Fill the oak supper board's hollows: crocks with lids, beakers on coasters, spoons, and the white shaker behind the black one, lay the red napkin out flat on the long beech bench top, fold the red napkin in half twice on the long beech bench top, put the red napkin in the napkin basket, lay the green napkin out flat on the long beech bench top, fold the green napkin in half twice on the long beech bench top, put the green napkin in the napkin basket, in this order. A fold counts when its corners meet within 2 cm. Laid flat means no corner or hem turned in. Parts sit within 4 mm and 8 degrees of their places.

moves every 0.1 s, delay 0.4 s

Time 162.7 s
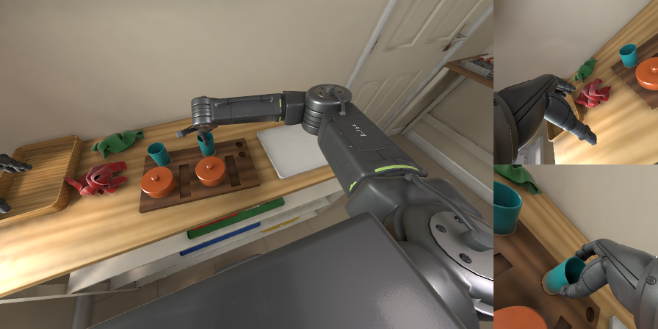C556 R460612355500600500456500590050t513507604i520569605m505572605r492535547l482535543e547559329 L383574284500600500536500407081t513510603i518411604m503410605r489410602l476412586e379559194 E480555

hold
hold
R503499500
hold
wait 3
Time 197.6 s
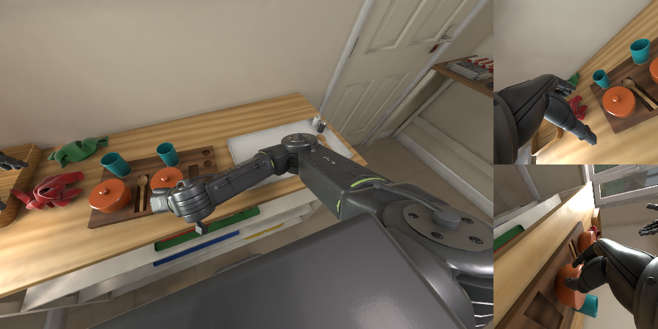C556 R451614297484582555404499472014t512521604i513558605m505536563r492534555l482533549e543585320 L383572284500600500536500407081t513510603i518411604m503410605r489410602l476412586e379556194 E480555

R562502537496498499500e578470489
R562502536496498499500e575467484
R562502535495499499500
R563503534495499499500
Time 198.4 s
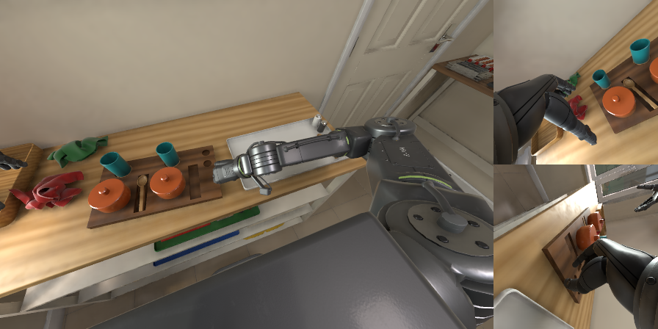C556 R488615319484587547405500469015t512520604i513559605m505536563r492534555l482533549e590568316 L382571284500600500536500407081t513510603i518411604m503410605r489410602l476412586e379555193 E480555

R567500524
R567500522500500500500
R567500521500499500500
R567500520
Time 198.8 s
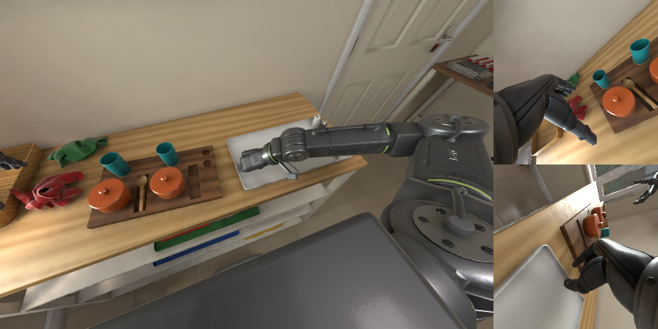C556 R508617329484588545405500468015t512520604i513559605m505536563r492534555l482533549e606559305 L382571284500600500536500407081t513510603i518411604m503410605r489410602l476412586e379555193 E480555

R567500520
R567499520500499500500
R567498520
R566498520
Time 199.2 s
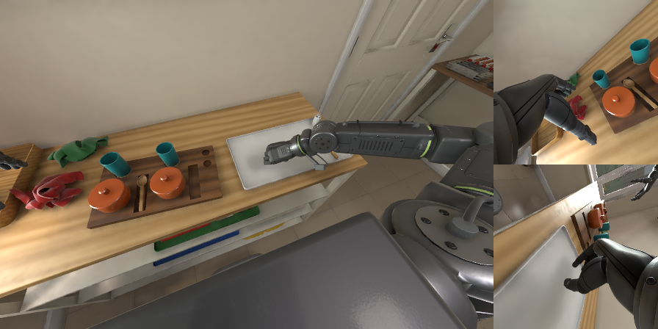C556 R528617336484588544406500467015t512520604i513559605m505536563r492534555l482533549e617553292 L382571285500600500536500407081t513510603i518411604m503410605r489410602l476412586e379555194 E480555

R565499519500499500500
R566502519
R567505518
R567511518
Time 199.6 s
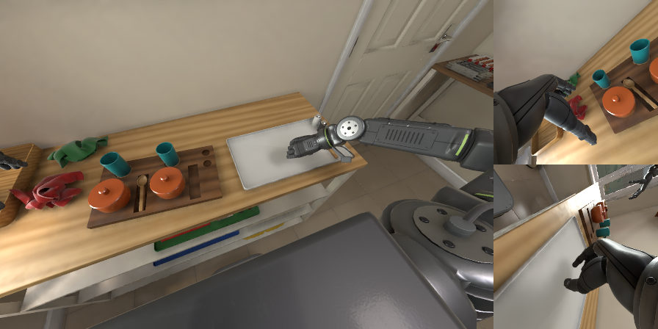C556 R549617343484588544406499466015t512520604i513559605m505536563r492534555l482533549e621549282 L382571285500600500536500407081t513510603i518411604m503410605r489410602l476412586e379555194 E480555

R564516516
R558519515
R549518512
R538515509
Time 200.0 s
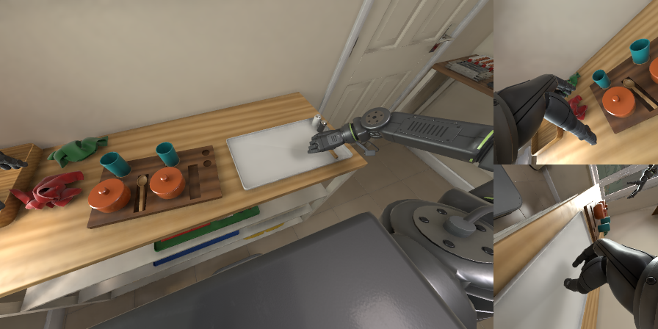C556 R569618350483588544406499466015t512520604i513559605m505536563r492534555l482533549e623548279 L382571285500600500536500407081t513510603i518411604m503410605r489410602l476412586e378555194 E480555

R527510506
R516506503
hold
hold
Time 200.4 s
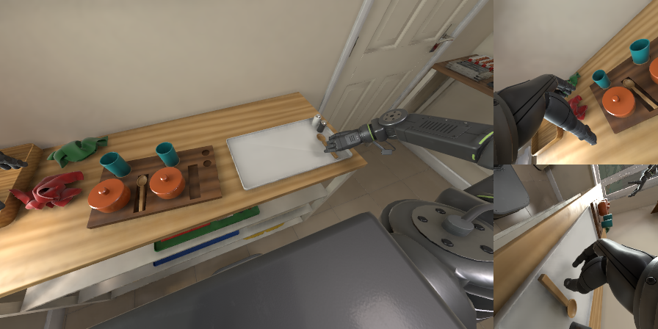C556 R586624354483588544406499465015t512520604i513559605m505536563r492534555l482533549e622549282 L382571285500600500536500407081t513510603i518411604m503410605r489410602l476412586e378555193 E480555

hold
hold
hold
hold
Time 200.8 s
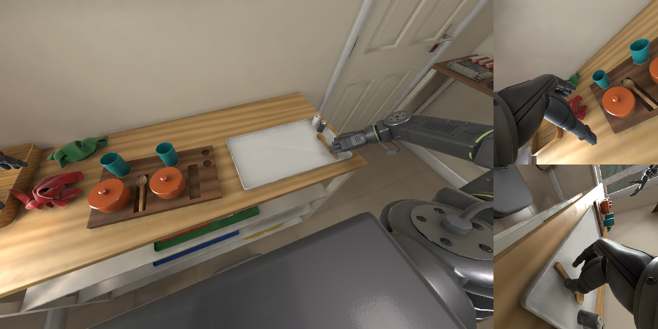C556 R590625356483588544406499466015t512520604i513559605m505536563r492534555l482533549e621550283 L382571285500600500536500407081t513510603i518411604m503410605r489410602l476412586e378555194 E480555

R499499499
R498499499
hold
R499499499
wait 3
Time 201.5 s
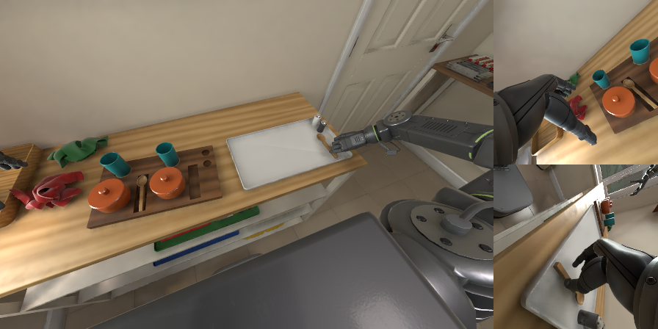C556 R589625356484588544406500466015t512520604i513559605m505536563r492534555l482533549e621550283 L382571285500600500536500407081t513510603i518411604m503410605r489410602l476412586e378555193 E480555

R500501500
R500503501501499500500
R500505502
R500506502
R500506501
R499506500
R499506500
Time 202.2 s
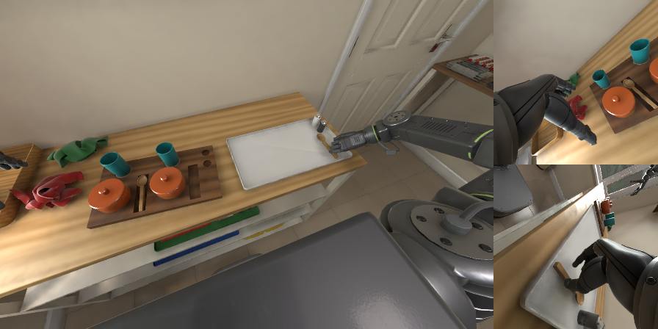C556 R589626356483588544406500465015t512520604i513559605m505536563r492534555l482533549e621550283 L382571285500600500536500407081t513510603i518411604m503410605r489410602l476412586e378555194 E480555

R500505500
R500503500
hold
hold
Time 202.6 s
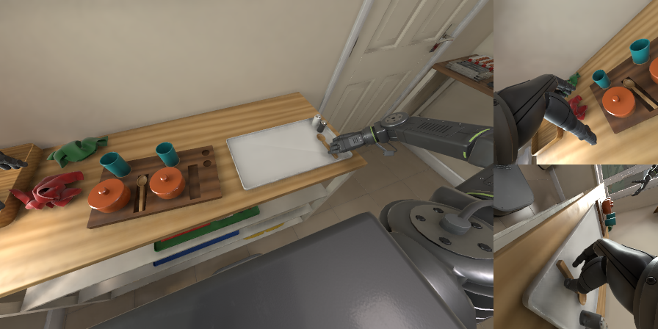C556 R589628357483588544406500465015t512520604i513559605m505536563r492534555l482533549e620551285 L382571285500600500536500407081t513510603i518411604m503410605r489410602l476412586e378555193 E480555

hold
Rt500504500i500497500
Rt500505500i500495500
Rt500505500
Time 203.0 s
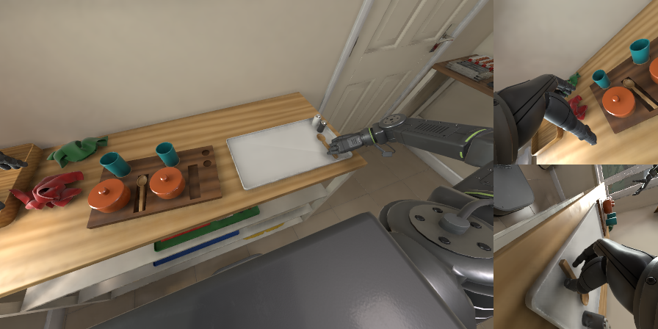C556 R589629357483588544406500465015t512520604i513559605m505536563r492534555l482533549e620552285 L382571285500600500536500407081t513510603i518411604m503410605r489410602l476412586e378555193 E480555

Rt500504500i500495500
Rt500504500i500495500
Rt500504500i500495500
Rt500504500i501495500
Rt500501500i500498500
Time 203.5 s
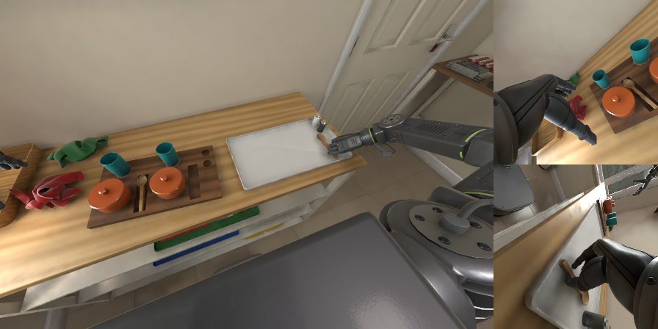C556 R589629357483588544406500465007t513525604i513553605m505536562r492534555l482533549e620552285 L382571285500600500536500407081t513510603i518411604m503410605r489410602l476412586e378555193 E480555

Rt500507497i501492497m500500499r500500499
Rt501514495i502486494m500500497r500500498l500500498
Rt502518493i503483492r500500497
Ri503484493m500500497l501500498
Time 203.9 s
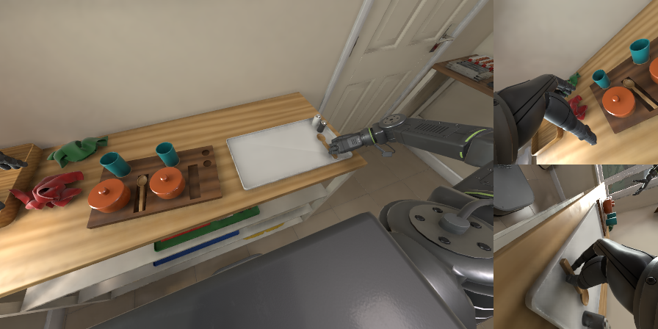C556 R589629357483588544406500465003t513528605i513550606m505536562r492534555l482533549e620552285 L382571285500600500536500407081t513510603i518411604m503410605r489410602l476412586e378555194 E480555

Rm500500497r500500498l501501498
Rr500500498
Rm500500497r500500498l500500498
hold
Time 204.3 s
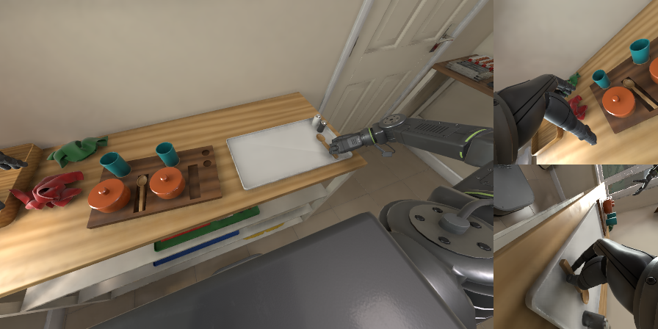C556 R589629357483588544406500465001t512529604i513548605m505537559r492534552l482533547e620552285 L382571285500600500536500407081t513510603i518411604m503410605r489410602l476412586e378555193 E480555

Rm500500497r500500498l500500498
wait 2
R500497499m500501498r500501499l500501499
R500495499
R500491498
R499488498
R497486498t503518494r500501499l500500499
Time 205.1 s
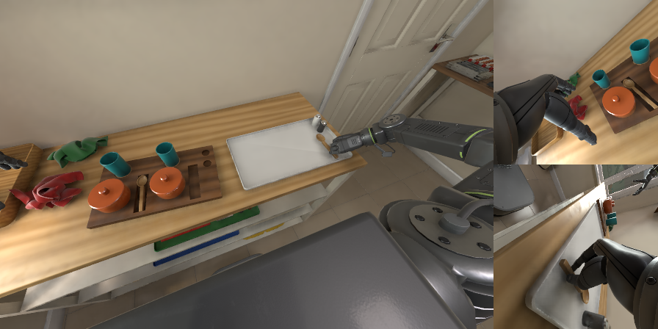C556 R589629357483588544406500465001t512529604i514548605m506537554r492534549l482534544e620552285 L382571285500600500536500407081t513510603i518411604m503410605r489410602l476412586e378555193 E480555

R494485497
R493485497
R493486497
R493489497
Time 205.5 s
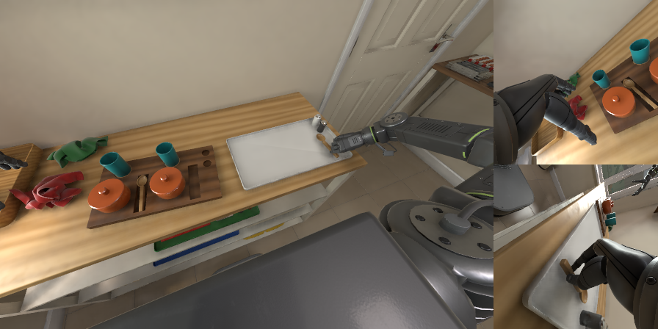C556 R589627357483588544406500465001t512529604i514548605m506538553r492534548l482535543e621551284 L382571285500600500536500407081t513510603i518411604m503410605r489410602l476412586e378555193 E480555

R494491498
hold
hold
hold
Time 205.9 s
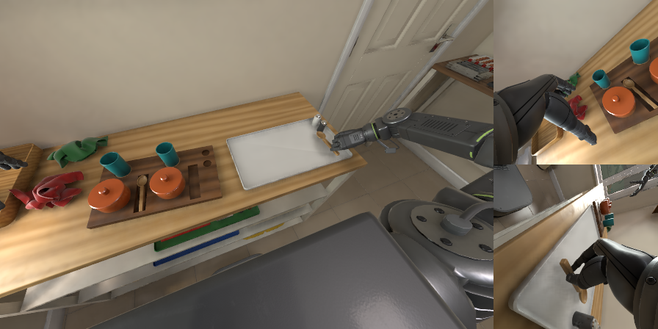C556 R587622356483588544406500465001t513529604i514548605m506538553r492535547l482535543e622549282 L382571285500600500536500407081t513510603i518411604m503410605r489410602l476412586e378555193 E480555

hold
R495499497
R489498496
R480498493
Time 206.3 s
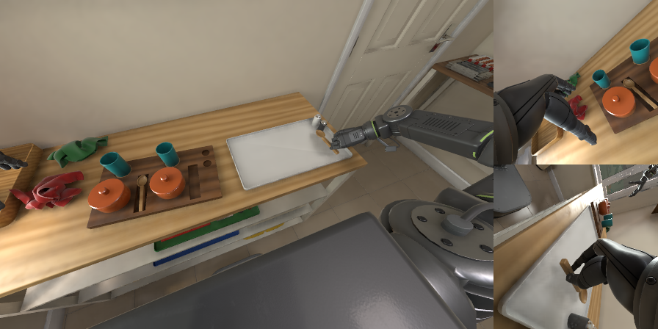C556 R586621356483588544406500465001t513529604i514548605m506538553r492535547l482535543e622549281 L382571285500600500536500407081t513510603i518411604m503410605r489410602l476412586e378555193 E480555

R472498491
R463497488
R455496486500501500500
R449496484
R445496483501501500500
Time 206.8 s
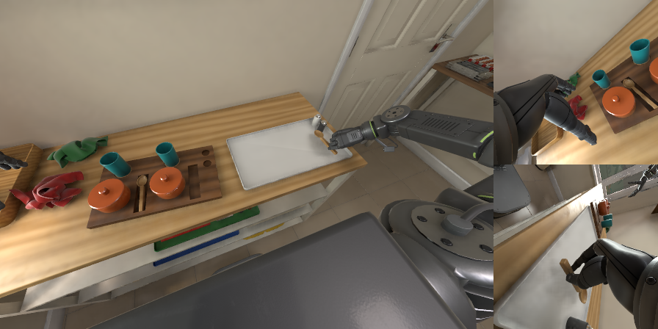C556 R582621355483588544406500465001t513529604i514548605m506538553r492535547l482535543e622549281 L382571285500600500536500407081t513510603i518411604m503410605r489410602l476412586e378555193 E480555

R442496483501501501500
R441495483501501501500
R441496482
R441496482500501501500
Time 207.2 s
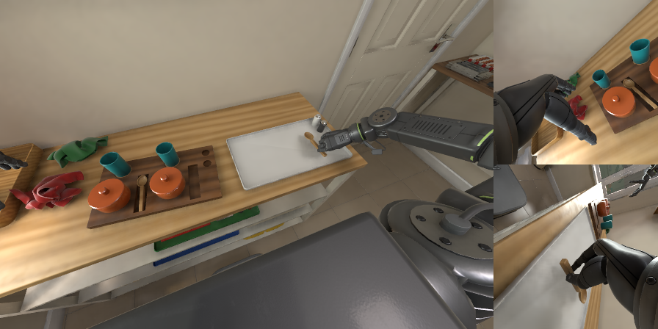C556 R569620350484588544406500466001t513529604i514548605m506538553r492535547l482535543e622548280 L382571285500600500536500407081t513510603i518411604m503410605r489410602l476412586e378555194 E480555

R442495481
R442494481501501501500
R443494482501501501500
R443495482
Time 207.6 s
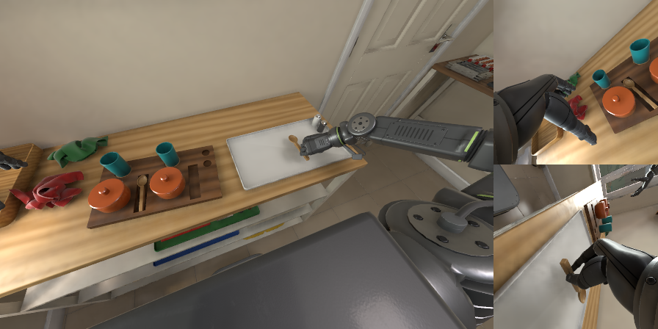C556 R551619345485588545406501467001t513529604i514548605m506538553r492535547l482535543e621550284 L382571285500600500536500407081t513510603i518411604m503410605r489410602l476412586e378555194 E480555

R443496482501502501500
R443497482
R442498481e472518536
R442498480
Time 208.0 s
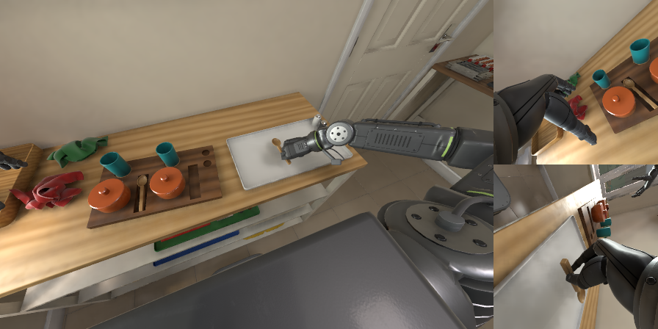C556 R533618339485588546405501468001t513529604i514548605m506538553r492535547l482535543e617553291 L382571285500600500536500407081t513510603i518411604m503410605r489410602l476412586e379555194 E480555

R443498479501501501500
R444498478
R444499478501502501500
R444500478
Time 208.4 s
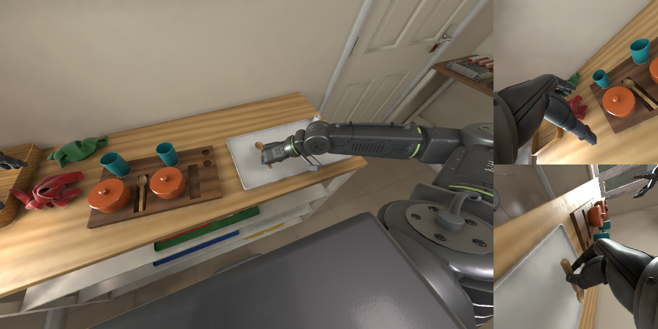C556 R515617334486588546405501469001t513529604i514548605m506538553r492535547l482535543e609559301 L382571285500600500536500407081t513510603i518411604m503410605r489410602l476412586e379555193 E480555

R444500479501502501500
R445500478t503518492i502485494r499501499e445527526
R444500477e441525523
R444500476501501501500e439524520
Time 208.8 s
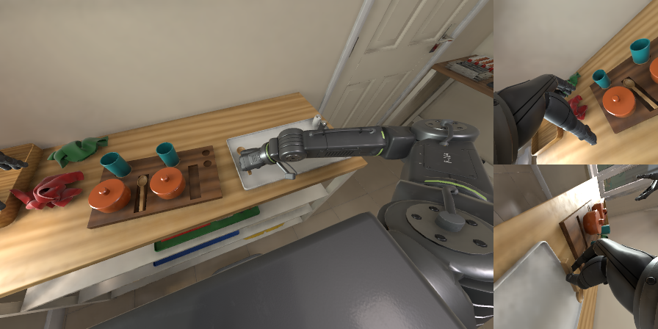C556 R497618327486587547404501470001t513529604i514548605m506538553r492535547l482535543e596568312 L382572284500600500536500407081t513510603i518411604m503410605r489410602l476412586e379555193 E480555

R446502475
R449504475t501516494i503483493
R456505476
R463506479
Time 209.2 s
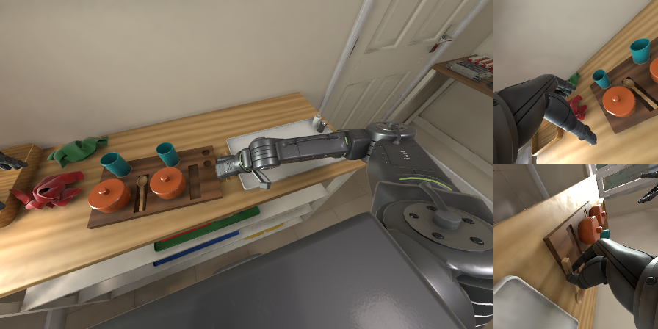C556 R480618320487587547404501472001t514530604i513549605m506538553r491536547l482535542e578576319 L383571284500600500536500407081t513510603i518411604m503410605r489410602l476412586e379555193 E480555

R472505483
R480504487
hold
R495500496
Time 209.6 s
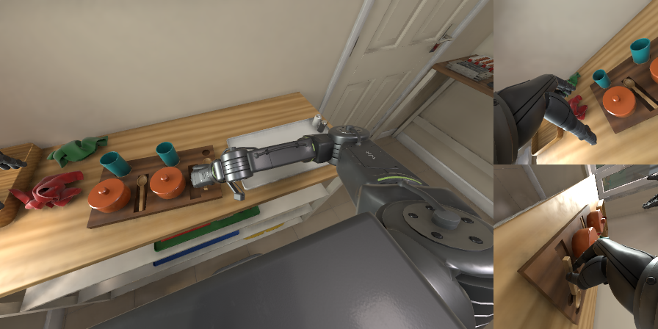C556 R464619312487587548404501473001t514530604i513549605m506538553r491536547l482535542e562582321 L383571284500600500536500407081t513510603i518411604m503410605r489410602l476412586e379555193 E480555

hold
hold
hold
hold
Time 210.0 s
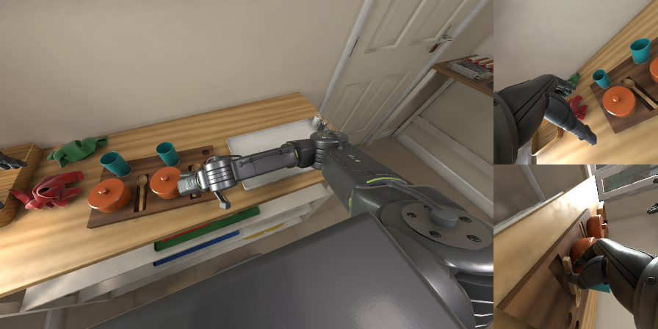C556 R458620309487587548404500472001t514530604i513549605m506538553r491536547l482535542e556585320 L383571284500600500536500407081t513510603i518411604m503410605r489410602l476412586e379555193 E480555

hold
R502500499
R503500500
hold
R502499500
hold
Rt500516494
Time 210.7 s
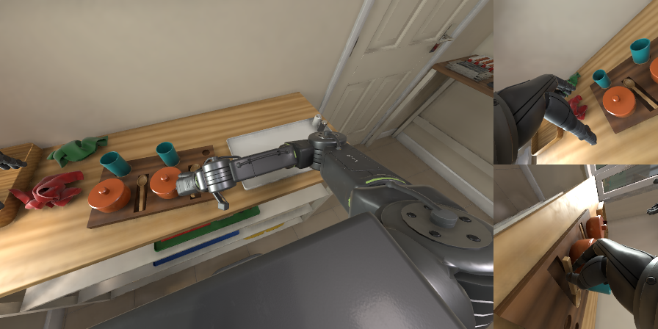C556 R458620308486587548404500472001t514530604i513549605m506538553r491536547l482535542e556585320 L383571284500600500536500407081t513510603i518411604m503410605r489410602l476412586e379555193 E480555

hold
hold
R501500501500499500500
R500500502500497500500
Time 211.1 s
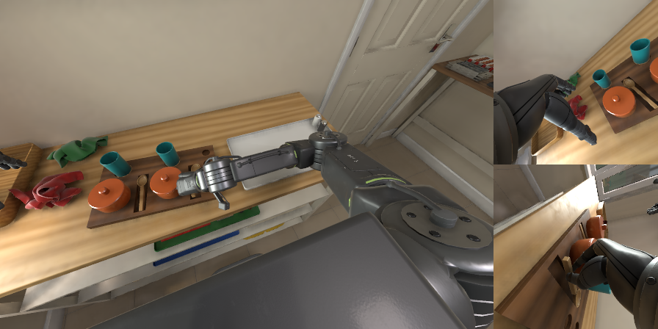C556 R458620309486587548404500472001t514530604i513549605m506538553r491536547l482535542e556585320 L383571284500600500536500407081t513510603i518411604m503410605r489410602l476412586e379555193 E480555

R500501503500495500500
R499501503500494500500
R499501504500493500500
R500502503500494500500
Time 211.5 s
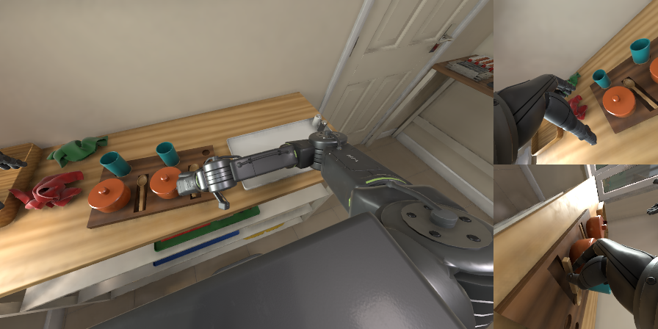C556 R458620309486587548404500471001t513530604i513549605m506538553r491536547l482535542e556585320 L383571284500600500536500407081t513510603i518411604m503410605r489410602l476412586e379555194 E480555

R500504503500495500500
R500506501
R500507500
R501508499
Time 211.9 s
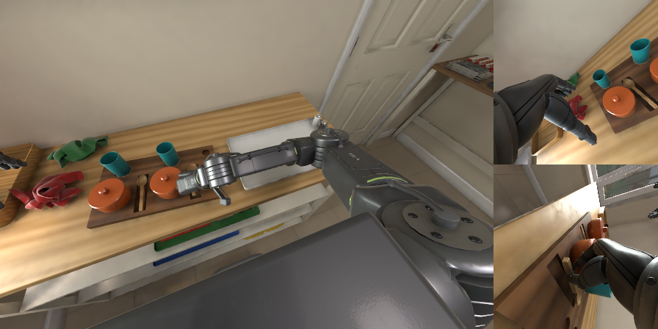C556 R457621310483587547406501465001t513530604i513549605m506538553r491536547l482535542e557583321 L383571284500600500536500407081t513510603i518411604m503410605r489410602l476412586e379555193 E480555

hold
hold
hold
hold
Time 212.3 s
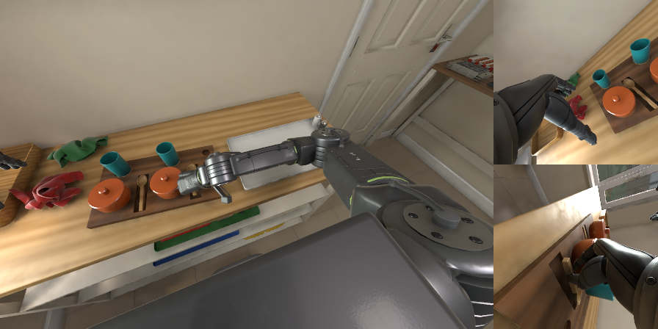C556 R456623310482587546407501463001t513530604i513549605m506538553r491536547l482535542e557583321 L383571284500600500536500407081t513510603i518411604m503410605r489410602l476412586e379555193 E480555

hold
R501500500
R500501500500502500500
R500502500500503500500
R500503499500503500500
R500504499500503500500
R501505500
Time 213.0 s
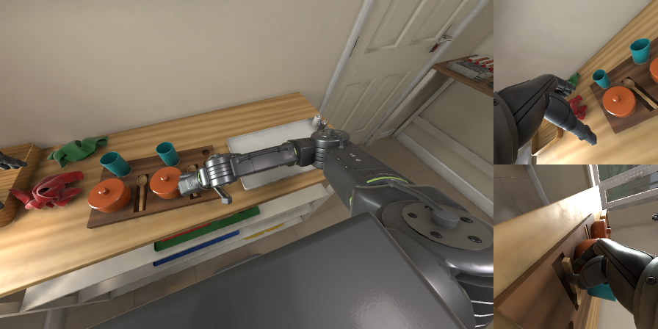C556 R457624311482587546407501463001t513530604i513549605m506538553r491536547l482535542e557584321 L383571284500600500536500407081t513510603i518411604m503410605r489410602l476412586e379555193 E480555

R501505500
R501506500
R501506500
R501506499
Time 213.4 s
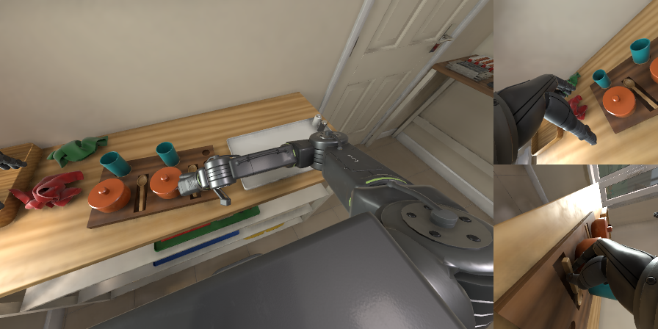C556 R456625311484587547406501466001t513530604i513549605m506538553r491536547l482535542e556585320 L383571284500600500536500407081t513510603i518411604m503410605r489410602l476412586e379555193 E480555

R501504499
hold
hold
R501500500
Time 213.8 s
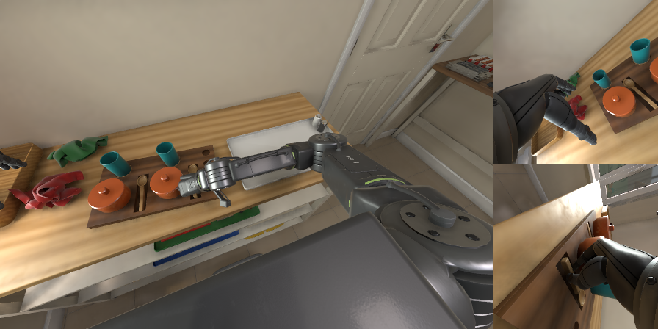C556 R456627311484587547406501466001t513530604i513549605m506538553r491536547l482535542e556586319 L383571284500600500536500407081t513510603i518411604m503410605r489410602l476412586e379555193 E480555

hold
hold
Rt500508498i501491497
Rt500499500i500499500
Ri500501500
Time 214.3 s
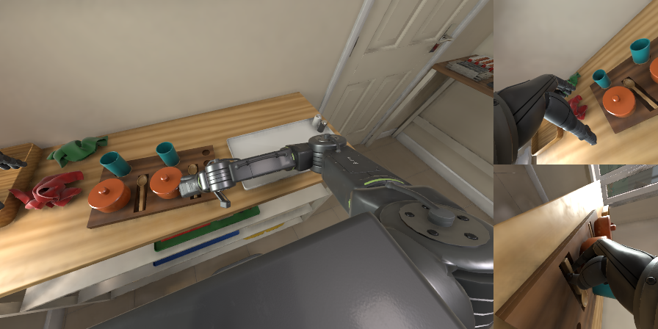C556 R456628311484587547406501466001t513530604i513549605m506538553r491536547l482535542e556587319 L383571284500600500536500407081t513510603i518411604m503410605r489410602l476412586e379555194 E480555

Rt500499500i500502500
Rt500499500i500502500
Rt500498500i500503500
Rt500497500i499504500
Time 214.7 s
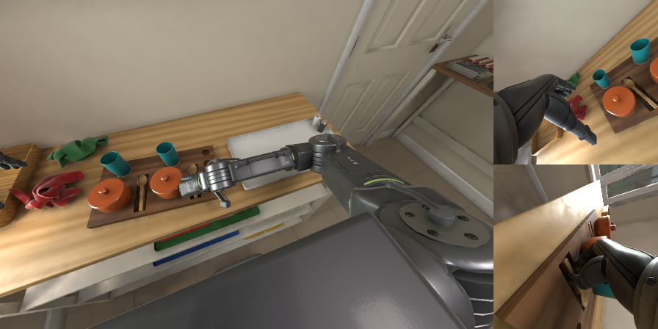C556 R456628311484587547406501466004t513528604i513550606m506538553r491536547l482535542e556587319 L383571284500600500536500407081t513510603i518411604m503410605r489410602l476412586e379555194 E480555

Rt500496500
Rt500496500i499505500
hold
Rt500495500i499506501
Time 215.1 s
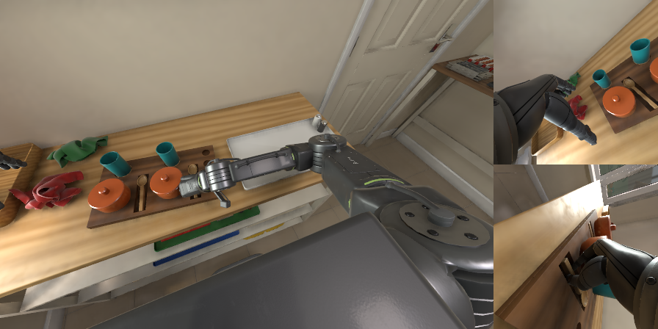C556 R456628311484587547406501466004t513528604i513551605m506538553r491536547l482535542e556587319 L383571284500600500536500407081t513510603i518411604m503410605r489410602l476412586e379555193 E480555

Ri499507502
Rt500495501i499506501m500499510r501498508l501498507
Rt500501501i500499500m500499509
Rt501505500i501495499m500500504r500499503l500499503
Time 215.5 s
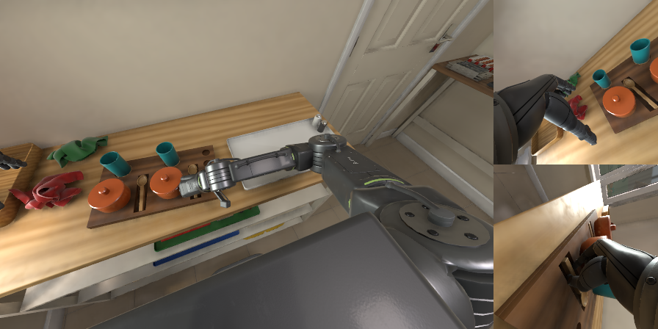C556 R456628311484587547406501466004t513527603i513551604m506538553r491536547l482535542e556587319 L383571284500600500536500407081t513510603i518411604m503410605r489410602l476412586e379555193 E480555

Rm500500497r500500498l500500498
Rt500502500i500498500m500500497
Rt500501500i500499500m500499500r500500501l501500500
R502498499t500500499i500501500m500500502l500500501
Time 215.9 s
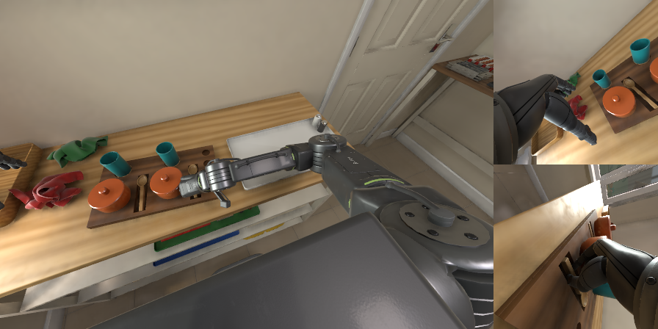C556 R456628311484587547406501466003t513528603i513550604m506537560r492534553l482533548e556587319 L383571284500600500536500407081t513510603i518411604m503410605r489410602l476412586e379555193 E480555

Rt500499500
R501498500t500498500i500502500r500500501l500500501
Rt500497500i500503500m500500501l500500501
R501499500t500496500
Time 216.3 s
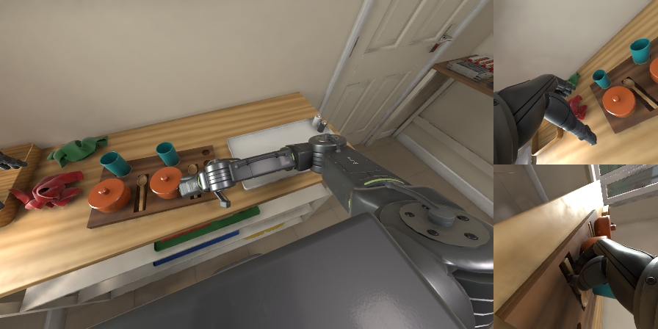C556 R456628311484587547406501466003t513528604i513550605m506536559r492534552l482533547e556587319 L383571284500600500536500407081t513510603i518411604m503410605r489410602l476412586e379555193 E480555

Ri499504500
Rt499495501
Ri499505500
Rt499494501i499505501
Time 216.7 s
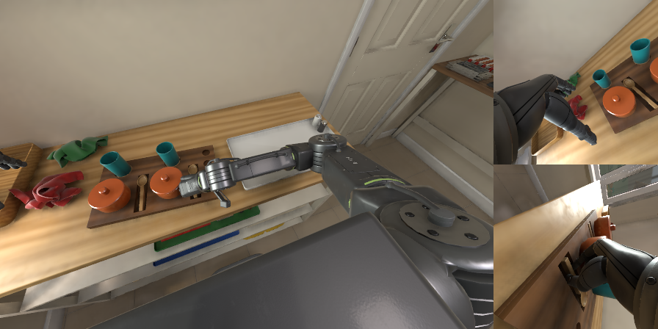C556 R456628311484587547406501466004t514527603i514551604m506536560r492534553l482533548e556587319 L383571284500600500536500407081t513510603i518411604m503410605r489410602l476412586e379555194 E480555

Rt499493501i499506501
R501498499
R501495499t499492502
R502491500t499491502i500508502
